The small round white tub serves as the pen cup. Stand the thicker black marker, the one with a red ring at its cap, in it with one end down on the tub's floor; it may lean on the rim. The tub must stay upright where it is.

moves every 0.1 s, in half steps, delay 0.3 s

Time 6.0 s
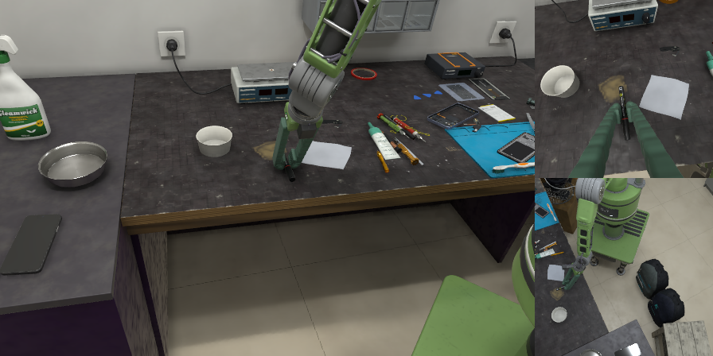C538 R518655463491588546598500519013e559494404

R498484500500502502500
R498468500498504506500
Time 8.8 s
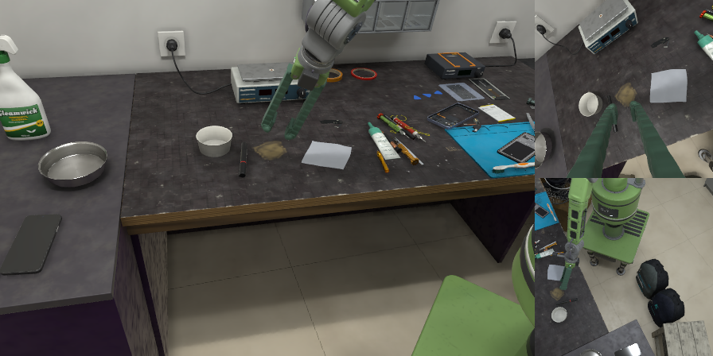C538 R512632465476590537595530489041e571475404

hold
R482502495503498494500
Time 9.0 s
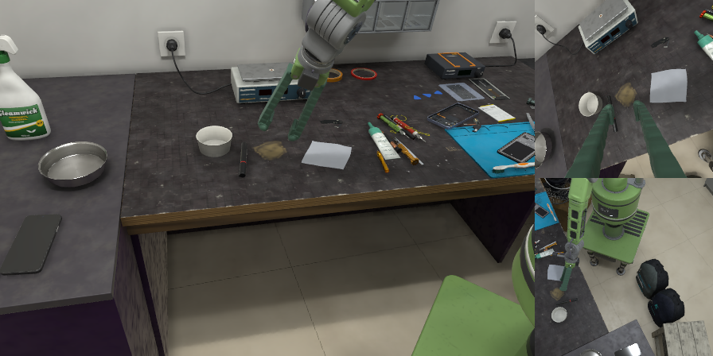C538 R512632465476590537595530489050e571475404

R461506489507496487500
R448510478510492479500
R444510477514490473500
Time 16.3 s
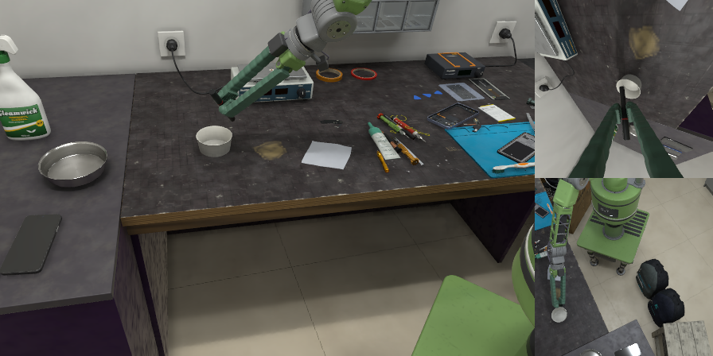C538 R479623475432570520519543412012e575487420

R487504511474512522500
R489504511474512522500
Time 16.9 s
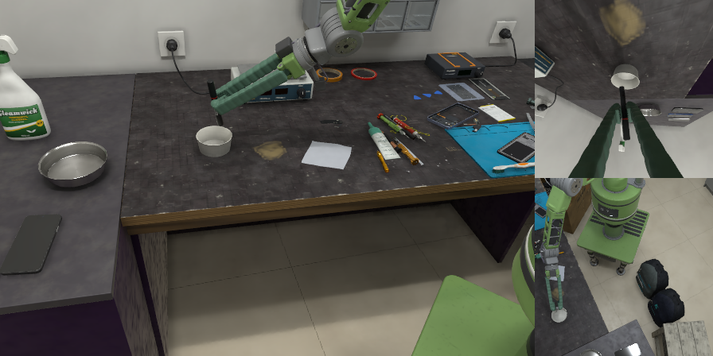C538 R475624479418556512498517401012e578499428

hold
R500502502498500502500
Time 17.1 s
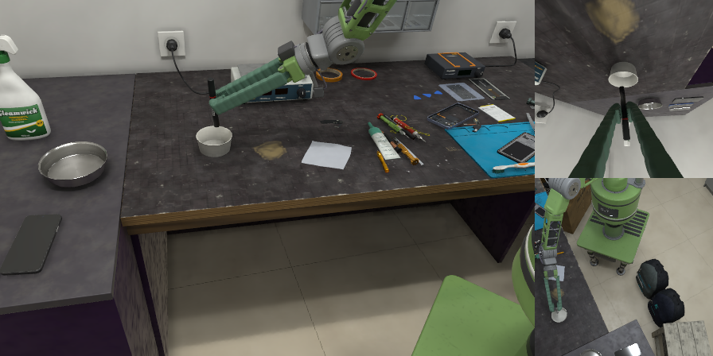C538 R474625480415552509494507400012e578504430

hold
R500500500
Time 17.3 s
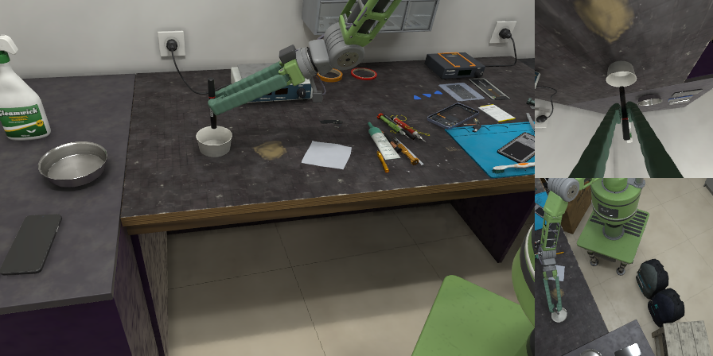C538 R474626480413549508493503400012e579505431

R500502500
R500514498
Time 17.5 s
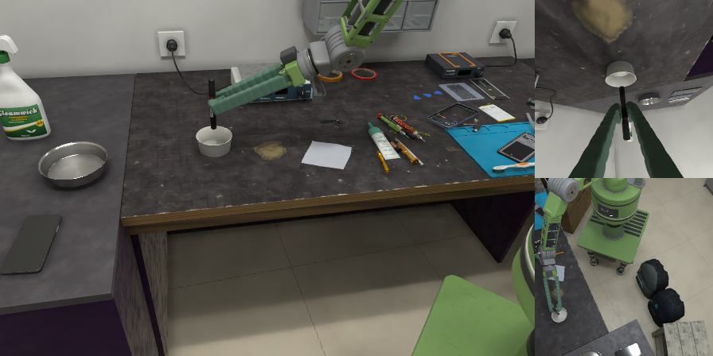C538 R474626480413549508493503400012e579506431

R500528498
R500540500
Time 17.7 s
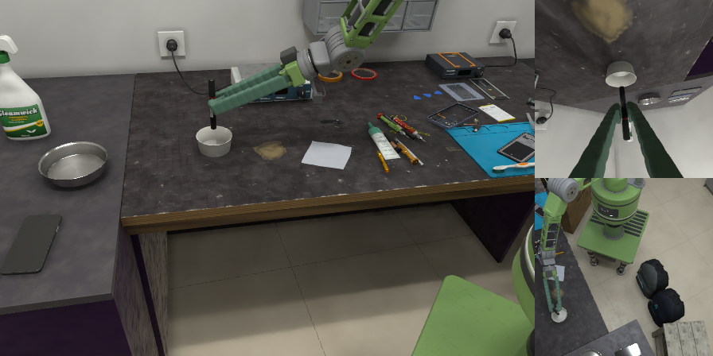C538 R474626480413548508493503400012e579506431

R500544500498502500500
R500540500
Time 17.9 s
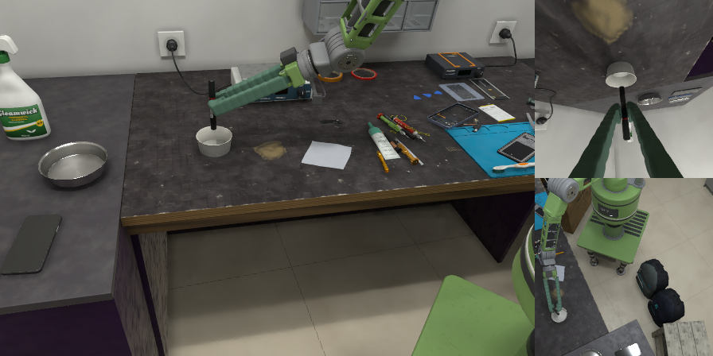C538 R473628480413549508493503400012e578508432

R500534500
R500524500
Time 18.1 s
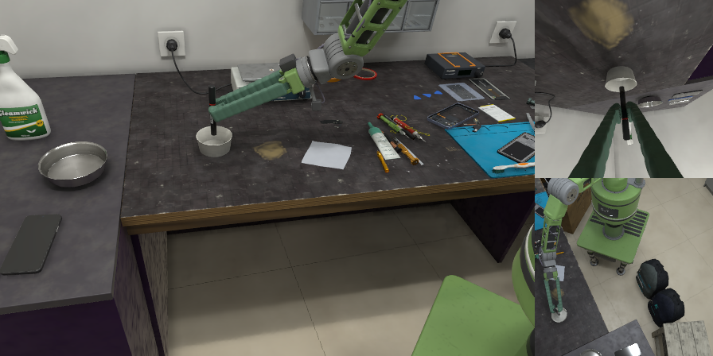C538 R473633480413549507493503400012e578513433

R500516500500500500523
hold
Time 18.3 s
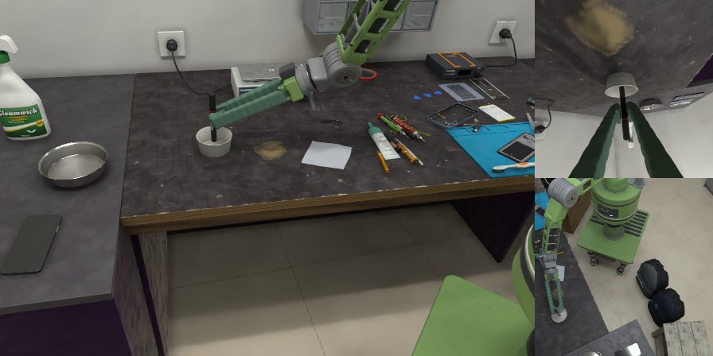C538 R473637480413549507492502400012e577516433

R500502500
R500500500
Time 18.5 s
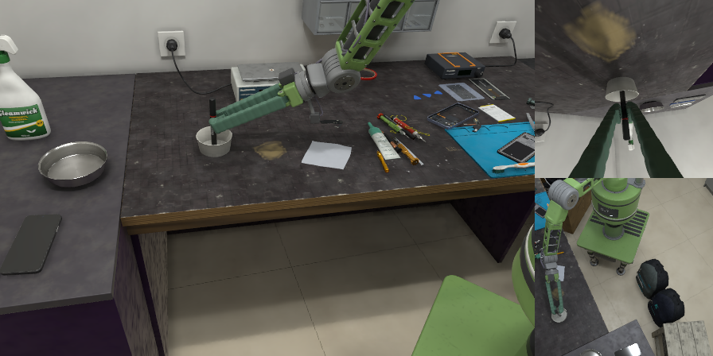C538 R473640480413549508492502400012e577518433

hold
hold
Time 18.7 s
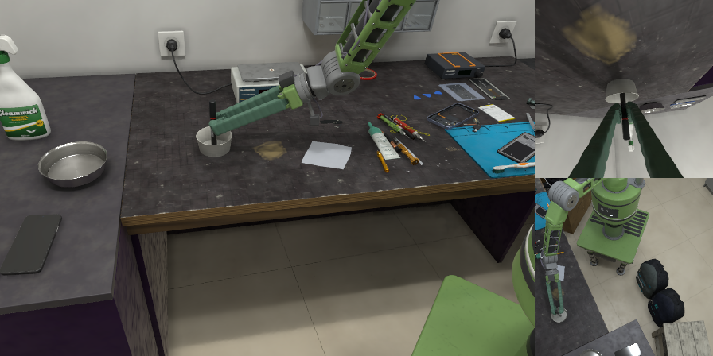C538 R473640480413549507492502400012e577518433

hold
hold
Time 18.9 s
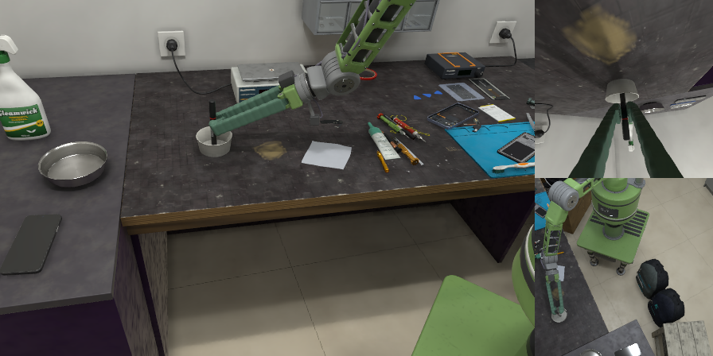C538 R473640480413549507492502400020e577518433

hold
hold
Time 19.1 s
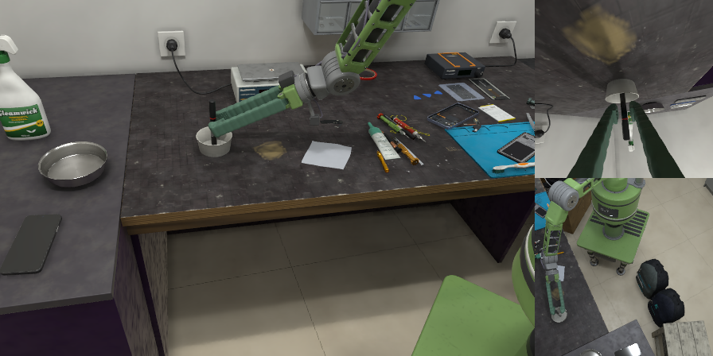C538 R473640480413549507492502400036e577518433

R512492499500500498504
R528482498500500498517
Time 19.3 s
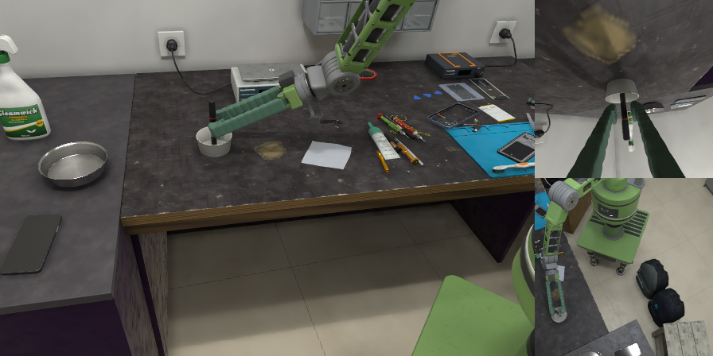C538 R473640480413549507492502400036e577518433

R544466496
R554452496500498500534
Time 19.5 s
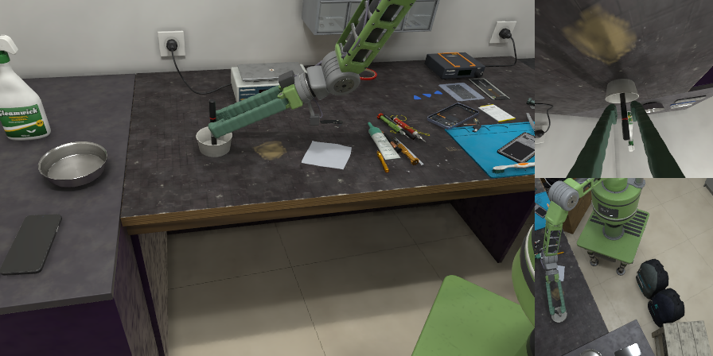C538 R474640480413549507492502400036e578517433

R562434495
R564422493500498500529
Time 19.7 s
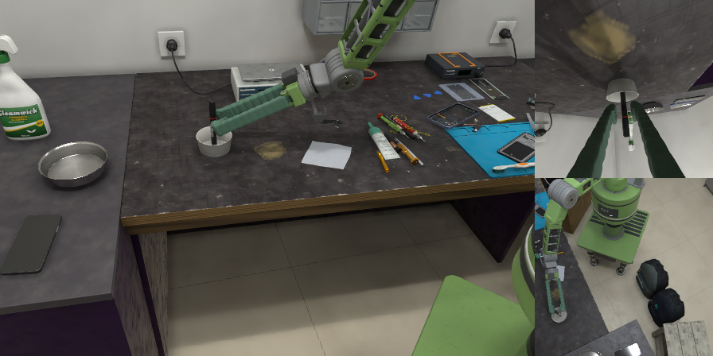C538 R478637479413549508492502400036e580512434

R554422494
R542432495
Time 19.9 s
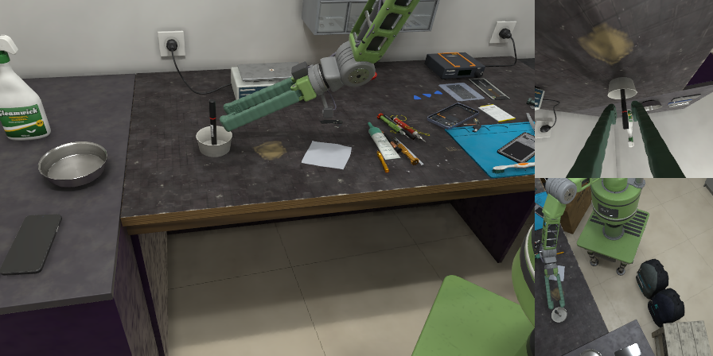C538 R484631479413549508492502400046e584503434

R530450498
R520466498498498500500
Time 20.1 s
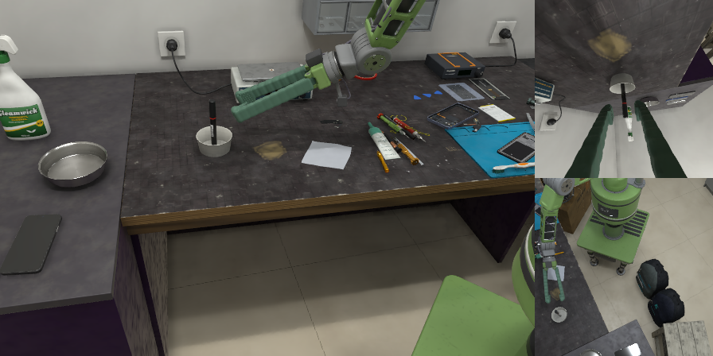C538 R491622478413549508492503400063e588494434

R508482499
hold
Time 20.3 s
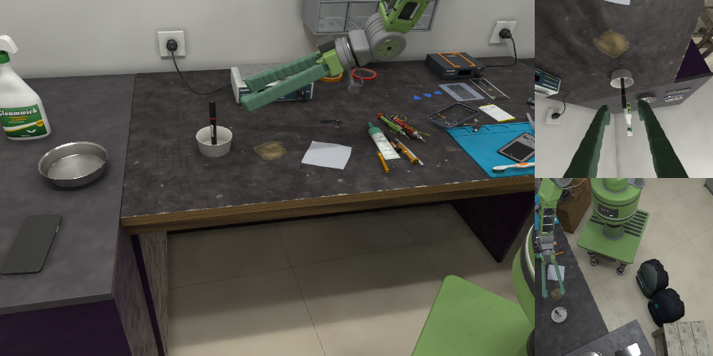C538 R495615478413549508492503400071e591488433

R500500500
hold
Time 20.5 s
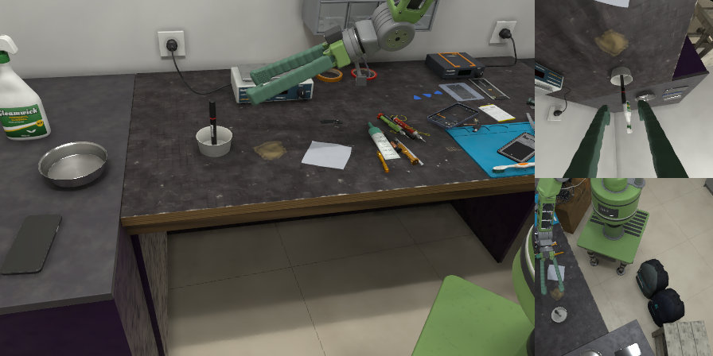C538 R497612478413549508492502400071e593486432

hold
hold
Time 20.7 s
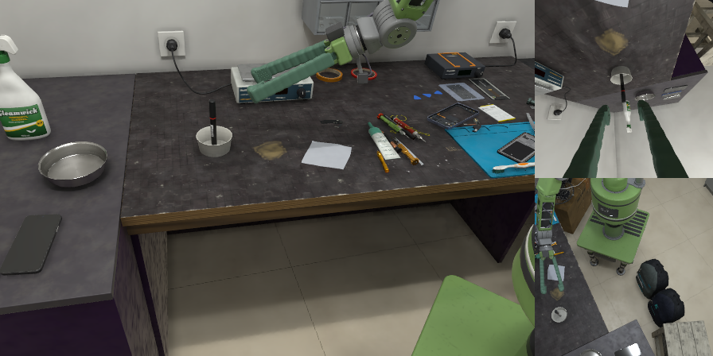C538 R497612478413549507493502400071e593486432

hold
hold
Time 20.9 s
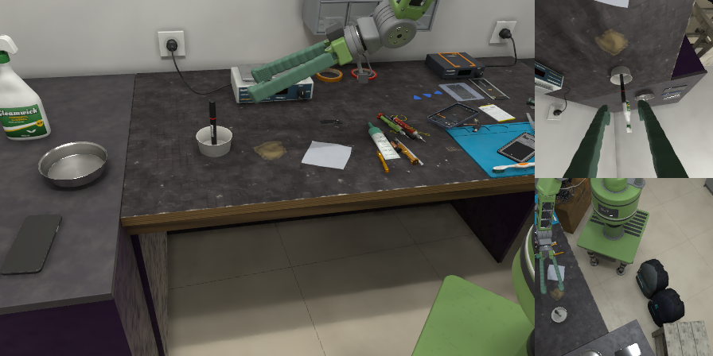C538 R497612478413549507493502400071e593486432

hold
hold
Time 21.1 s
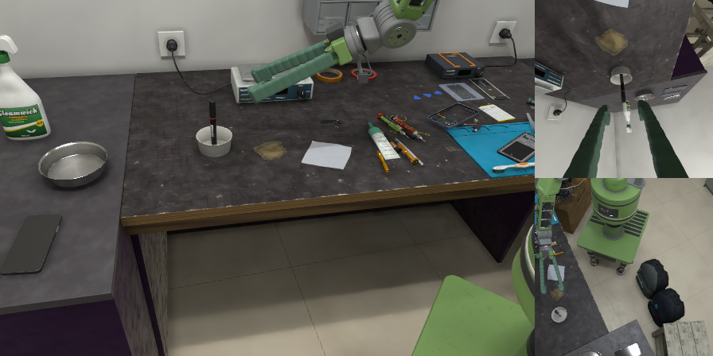C538 R497612478413549507493502400071e593486432

hold
hold
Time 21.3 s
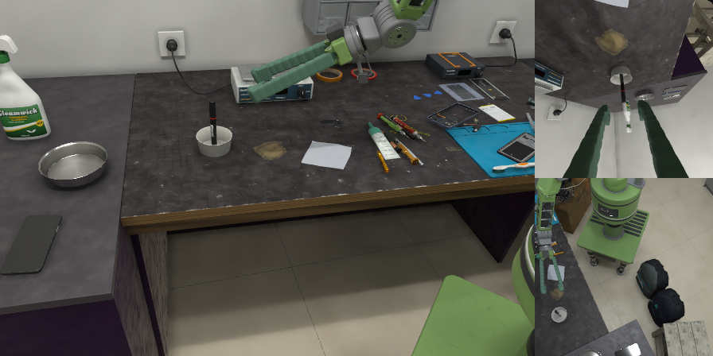C538 R497612478413549507493502400071e593486432

hold
hold
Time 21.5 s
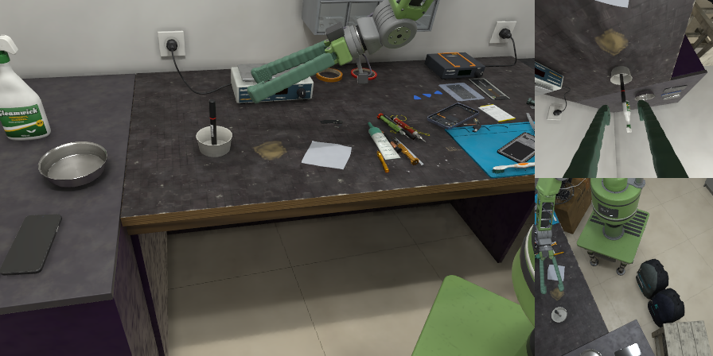C538 R497612478413549507493502400071e593486432

done
